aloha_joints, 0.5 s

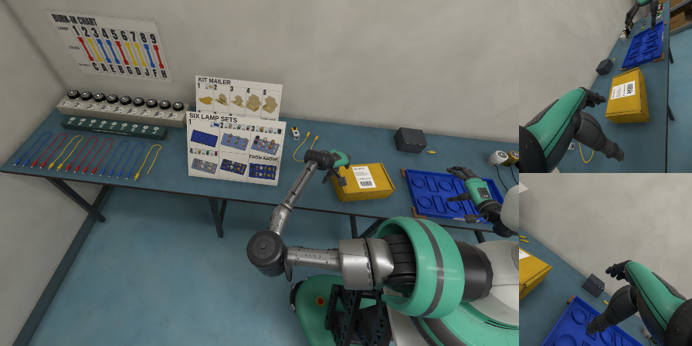R joints 23 82 -57 140 -31 -49 101, 438 -201 991, 63 11 -77, 76 13 64, 96, tips 15 -12 123, 21 105 124, 4 106 125, -13 107 122, -28 104 102. L joints -3 69 3 120 92 -53 -29, 427 250 998, 13 -16 -98, -62 75 -21, 96, tips 15 12 123, 21 -101 126, 4 -106 125, -12 -106 122, -28 -104 103. Torso joints 317. Base. Camera -142 527 1746, 58 2 -82, 10 -99 5
[-0.053, 1.201, 0.058, 2.101, 1.600, -0.926, -0.508, 1.00, 0.015, 0.012, 0.123, 0.021, -0.101, 0.126, 0.004, -0.106, 0.125, -0.012, -0.106, 0.122, -0.028, -0.104, 0.103, 0.406, 1.433, -0.999, 2.440, -0.547, -0.847, 1.757, 1.00, 0.015, -0.012, 0.123, 0.021, 0.105, 0.124, 0.004, 0.106, 0.125, -0.013, 0.107, 0.122, -0.028, 0.104, 0.102, 0.317, 0.000, 0.000, 0.000]

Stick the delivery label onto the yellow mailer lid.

done
